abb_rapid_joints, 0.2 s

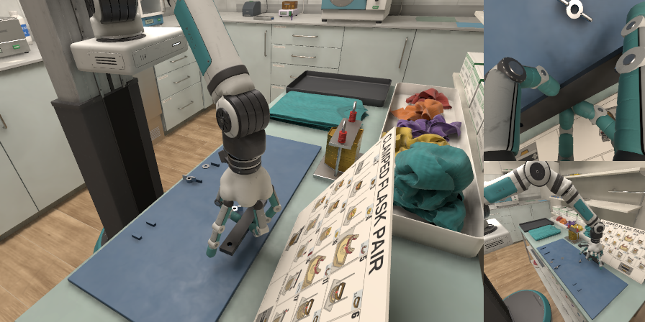R joints 34 62 76 0 41 -27, 584 -351 53, 0 0 -100, 99 -12 0, 25, tips 0 -22 133, 98 -32 141, 9 18 132, -10 18 132, -94 -30 144. Torso joints 730. Base. Camera 739 -759 496, -31 78 -54, 94 35 -4
MoveAbsJ [33.9,62.1,76.3,0.3,41.5,-27.2], vmax, fine, tool0;
g_MoveTo 25.4;
Set_thumb [0.0,-22.0,132.5];
Set_index [98.1,-32.1,141.2];
Set_middle [9.2,17.6,132.2];
Set_ring [-9.6,17.6,132.4];
Set_little [-93.5,-30.4,143.5];
Set_torso [730.0];
Set_base [0.0,0.0,0.0];

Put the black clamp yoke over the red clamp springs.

MoveAbsJ [31.0,59.7,78.3,0.3,41.9,-24.2], vmax, fine, tool0;
g_MoveTo 10.9;
Set_thumb [0.0,-3.2,117.6];
Set_index [99.8,-32.5,140.4];
Set_middle [9.7,0.6,121.2];
Set_ring [-9.5,-0.3,120.4];
Set_little [-92.6,-30.1,143.7];
